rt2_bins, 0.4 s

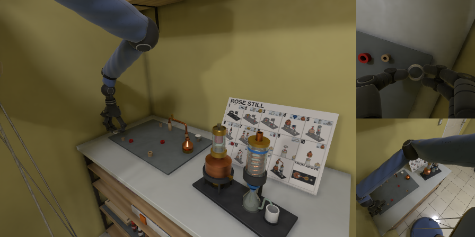R 615 234 40, 1 1 -100, -21 98 1, 29, tips 0 -27 158, 15 25 160, -15 24 160. Base. Camera 102 -747 535, 68 62 -38, 65 -75 -5

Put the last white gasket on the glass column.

0 128 128 131 128 128 128 231 128 128 128 128 128 128 128 128 128 128 128 128
